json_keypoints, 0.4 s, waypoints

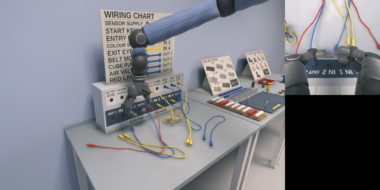R 784 -258 99, 4 1 -100, 33 94 3, 32, tips 0 -28 159, 15 26 160, -15 27 160. Base. Camera 294 329 493, 58 -74 -36, -79 -61 -1
{"arm": {"points": [778.4, -259.4, 219.0, 775.1, -282.6, 98.4, 792.2, -233.3, 99.8], "thumb": [0.0, -28.4, 158.8], "index": [15.2, 26.0, 160.3], "middle": [-15.2, 26.6, 160.0]}, "base": [0.0, 0.0, 0.000]}

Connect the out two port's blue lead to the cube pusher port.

{"arm": {"points": [784.5, -239.1, 174.5, 776.8, -250.9, 52.5, 807.6, -208.8, 57.7], "thumb": [0.0, -29.2, 158.9], "index": [15.2, 26.3, 160.2], "middle": [-15.2, 26.9, 160.0]}}
